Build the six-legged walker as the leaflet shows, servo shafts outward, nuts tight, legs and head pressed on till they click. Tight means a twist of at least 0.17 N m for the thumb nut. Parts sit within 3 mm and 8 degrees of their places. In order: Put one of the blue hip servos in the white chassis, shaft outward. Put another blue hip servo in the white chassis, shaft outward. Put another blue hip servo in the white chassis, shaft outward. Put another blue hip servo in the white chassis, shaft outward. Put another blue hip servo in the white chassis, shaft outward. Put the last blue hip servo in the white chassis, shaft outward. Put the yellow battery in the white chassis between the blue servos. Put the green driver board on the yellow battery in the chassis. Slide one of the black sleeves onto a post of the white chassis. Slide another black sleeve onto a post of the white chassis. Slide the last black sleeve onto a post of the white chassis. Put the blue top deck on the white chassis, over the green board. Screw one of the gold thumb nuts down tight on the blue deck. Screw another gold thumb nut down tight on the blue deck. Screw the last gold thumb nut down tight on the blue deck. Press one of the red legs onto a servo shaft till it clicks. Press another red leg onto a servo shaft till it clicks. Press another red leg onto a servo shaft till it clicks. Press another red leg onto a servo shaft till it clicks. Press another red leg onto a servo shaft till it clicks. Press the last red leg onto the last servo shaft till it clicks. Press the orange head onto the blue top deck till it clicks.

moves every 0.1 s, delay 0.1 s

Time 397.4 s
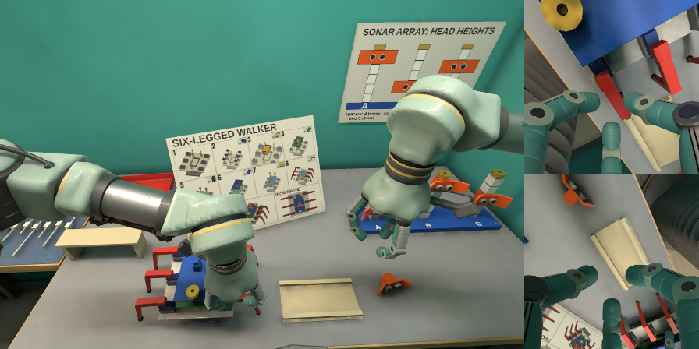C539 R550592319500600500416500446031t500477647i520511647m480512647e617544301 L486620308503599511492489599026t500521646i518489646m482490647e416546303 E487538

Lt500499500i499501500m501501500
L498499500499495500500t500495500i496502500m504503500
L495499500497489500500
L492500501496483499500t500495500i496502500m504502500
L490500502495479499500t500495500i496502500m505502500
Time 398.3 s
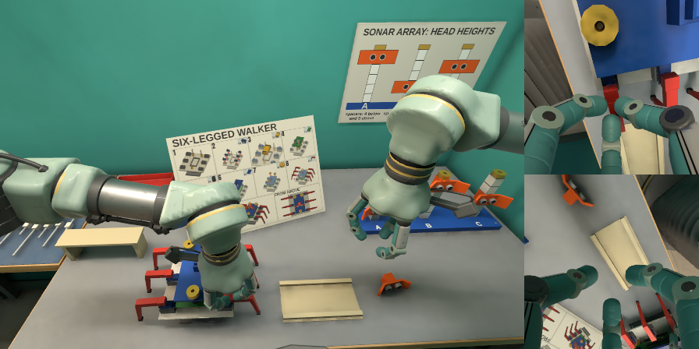C539 R550592319500600500416500446031t500477647i520511647m480512647e617544301 L482621309501600503459498591006t500510647i510494647m491495647e413550302 E487538

L493501501497485500500t500495500i496502500m505503500
L495505500498491500500t500495500i495502500
L498508499t500498500i497502500m502502499
L499509499t500495498i494504497m507505496
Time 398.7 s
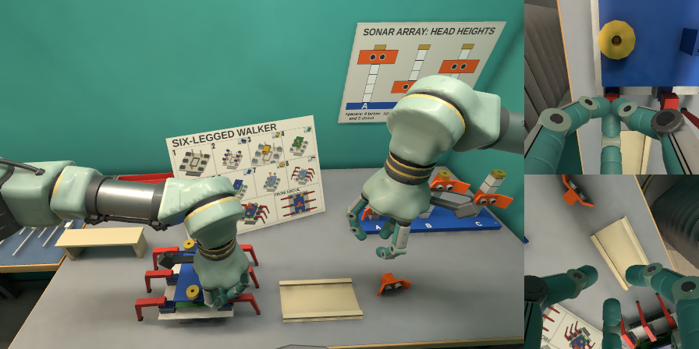C539 R550592319500600500416500446031t500477647i520511647m480512647e617544301 L480622310500600500447500585000t500507648i508496648m494496648e412551302 E487538

L500511499t500492495i490506494m511507493
L500514499t500490495i489506493m512507493
L499515499t500493497i491504496m510506495
Li492504496m509506495
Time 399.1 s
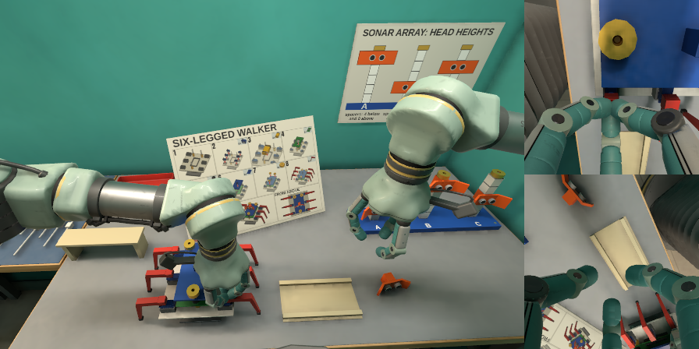C538 R550592319500600500416500446031t500477647i520511647m480512647e616544302 L481622311500600501446500584000t500506646i507497646m495496647e412552302 E487538

L498513498
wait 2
R500495500t500498500i501501500m499501500 L498506498
R502493501500499500500 L498499498
R510500503500498500500 L497492497
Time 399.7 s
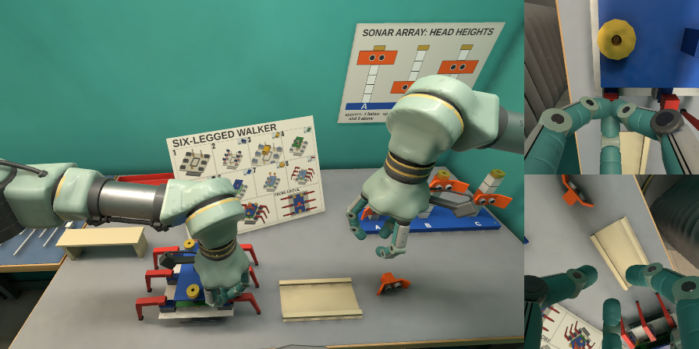C539 R550591320500600500416500446033t500476647i521512647m479512647e616544302 L481622311500600500446500584000t500506647i507496647m495496647e412552302 E487538

R518513505500496500500m499500500 L493485496500498500500
R527531507500495500500 L480475491500493500500
R534546508501493500500 L464469486500488500500t500492496i490505495m511507494
R537555509501493499500 L447468481500482500500t500491495i489506494m512508493
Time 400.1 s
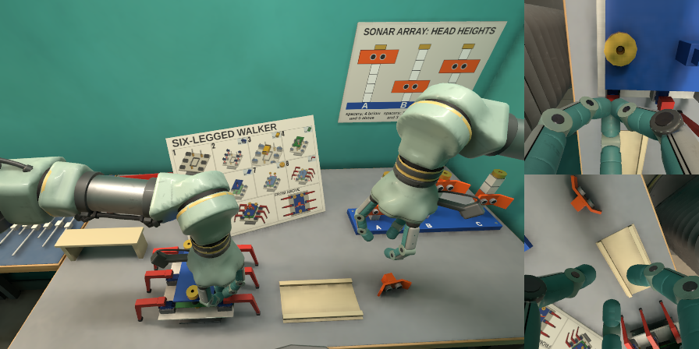C539 R557599322499600499419499441034t500475647i521512647m478513647e622548295 L475616308500600500441500581000t500506647i507496647m495496647e406548299 E487538

R538559510501493499500 L436471477500478500500t500490495i488507493m513508492
R537559511501493499500 L430473476500476500500t500490494i487507492m514509491
R535557510500493500500 L428475475500475500500t500489494i486508491m515510490
R528548507501494500500 L429475475500475501500t500491495i489506493m512508492
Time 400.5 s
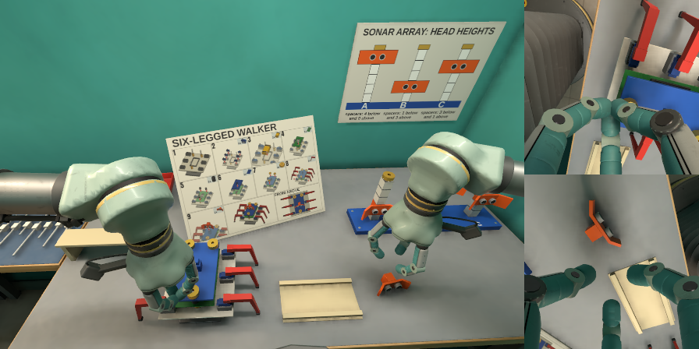C539 R570619326500600500424500435034t500475647i521512647m478512647e628555286 L454607301501600500423500563000t500506647i507496647m495496648e385543286 E487538

R520536504 L429475475500475501500t500496498i495503497m506504496
R511520502501498499500 L429475475499475501500
L429475475499475500500t500496498i495503497
R500502500 L430476475500475500500e459491425
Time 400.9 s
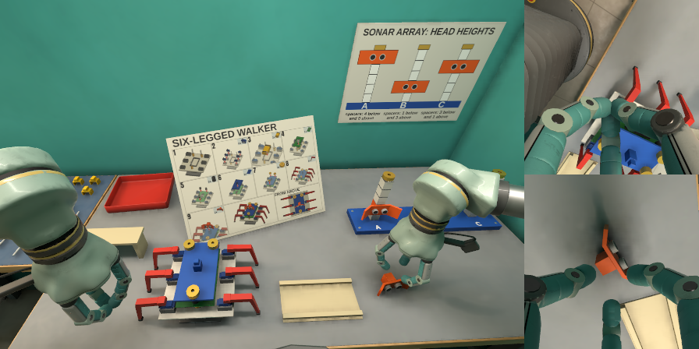C539 R575628327500600500427500432034t500475647i521512647m478512647e630557284 L431599294500600500408500539000t500507647i507496647m494496648e367540264 E487538

L433477476500476500500t500496498i495503497m506504497
R499499499 L444481480500480501500
L458485485499485501500m506503497
L476491490
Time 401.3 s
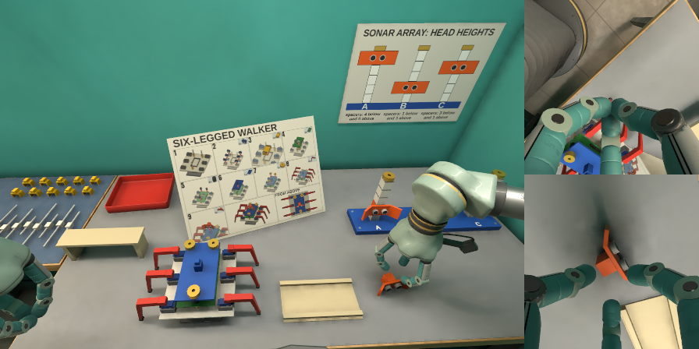C539 R575629327500600500427500432034t500475647i521512647m478512647e630558285 L411593288500600500401500516000t500507647i507496647m494496648e358539243 E487538

L489495495t500496497
L497498498500499500500
hold
Lt500496498
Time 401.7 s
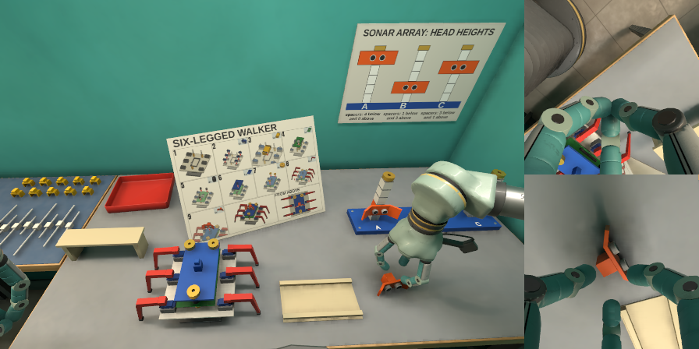C539 R575629327500600500427500432034t500475647i521512647m478512647e630557284 L408592286500600500401500512000t500507647i507496647m494496648e356539239 E487538

L500499499
hold
Lt500496498
L500499500
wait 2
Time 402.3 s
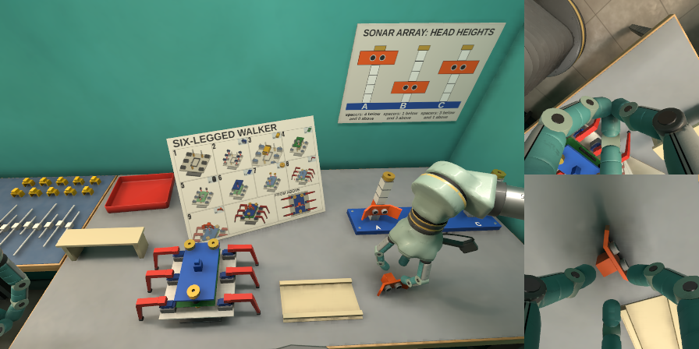C539 R575629327500600500427500432034t500475647i521512647m478512647e630557284 L408592287500600500401500512000t500507647i507497647m494496648e357539240 E487538

hold
R500507498 Lm505503497
R500516498
R500526498
R500530498
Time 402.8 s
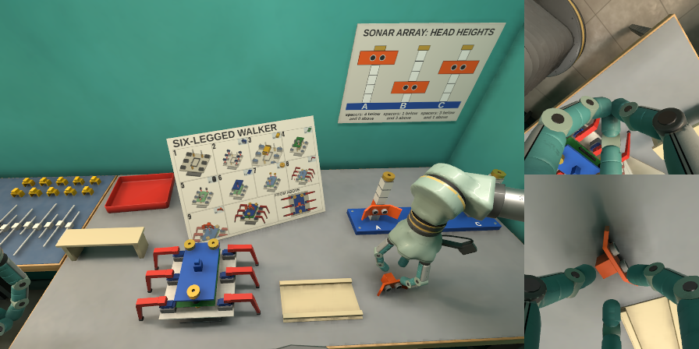C539 R575632327500600500427500432034t500475647i521512647m478512647e629559285 L408592287500600500401500512000t500507647i507497647m494496648e357539240 E487538

R500526499
R500519499
R500510499
hold
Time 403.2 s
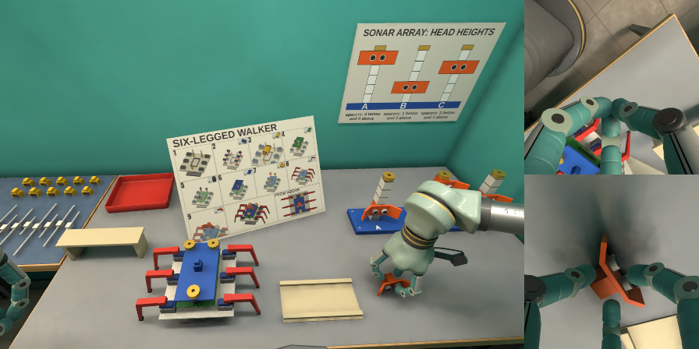C539 R575640327500600500427500432034t500475647i521512647m478512647e629561286 L408592287500600500401500512000t500507647i507497647m494496648e357539240 E487538

hold
R500499499
hold
Lt500497498
hold
Rt500504500i497498500m504498500
Rt500505500i496497500m505497500 Lt500496498
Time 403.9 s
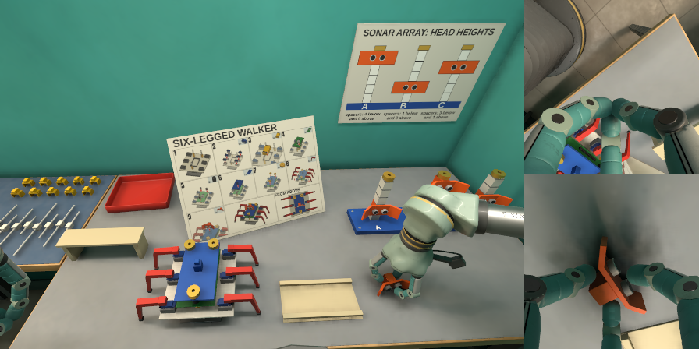C539 R575641327500600500427500432033t500476647i521512647m479512647e629561286 L408592287500600500401500512000t500508647i507497647m494496647e357539240 E487538

Rt500505500 Lm505502497
Rt500505500i496498500m505497500
Rt500505500i496498500m505497500
Rt500501500i496498500m501500500 Li496502497
